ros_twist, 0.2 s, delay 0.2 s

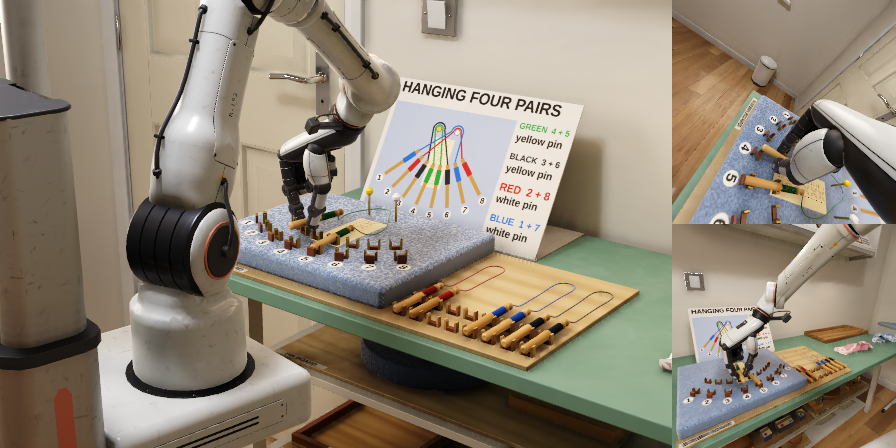R 499 316 98, 0 1 -100, -7 100 1, 0, tips 22 50 177, 23 80 178, 9 64 89, -15 61 80, -31 59 72. Camera -602 -1124 713, 60 73 -33, 78 -63 0

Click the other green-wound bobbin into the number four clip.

twist: {linear: {x: -0.005, y: -0.008, z: -0.011}, angular: {x: 0.00, y: -0.02, z: 0.00}}
gripper: {position: 0.000}
thumb: {thumb_x: 0.000, thumb_y: 0.000, thumb_z: 0.000}
index: {index_x: 0.000, index_y: 0.000, index_z: 0.000}
middle: {middle_x: 0.000, middle_y: 0.000, middle_z: 0.000}
ring: {ring_x: 0.000, ring_y: 0.000, ring_z: 0.000}
little: {little_x: 0.000, little_y: 0.000, little_z: 0.000}
